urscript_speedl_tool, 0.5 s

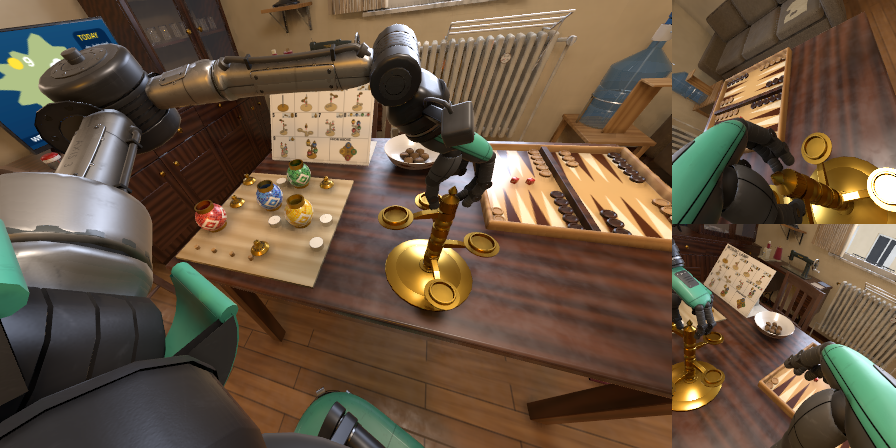R 434 130 134, -36 92 13, -12 -19 98, 96, tips 15 -12 123, 21 106 124, 4 106 125, -13 107 122, -28 104 102. L 159 256 283, 0 100 0, -98 0 -17, 36, tips 15 -21 124, 24 -72 125, 6 -72 125, -10 -40 66, -21 -39 59. Base. Head 35 37. Camera 476, -8 72 69, 99 11 0

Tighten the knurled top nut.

speedl(in_tool([0.000, 0.000, 0.000, 0.00, 0.00, 0.00]), a=5) # right
rq_move(0) # right
set_thumb([0.000, 0.000, 0.000]) # right
set_index([0.000, 0.000, 0.000]) # right
set_middle([0.000, 0.000, 0.000]) # right
set_ring([0.000, 0.000, 0.000]) # right
set_little([0.000, 0.000, 0.000]) # right
speedl(in_tool([0.001, -0.001, 0.000, -0.01, -0.01, -1.96]), a=5) # left
rq_move(160) # left
set_thumb([0.000, 0.000, 0.000]) # left
set_index([0.000, 0.000, 0.000]) # left
set_middle([0.000, 0.000, 0.000]) # left
set_ring([0.000, 0.000, 0.000]) # left
set_little([0.000, 0.000, 0.000]) # left
set_base([0.000, 0.000, 0.000])
set_head([0.00, 0.00])
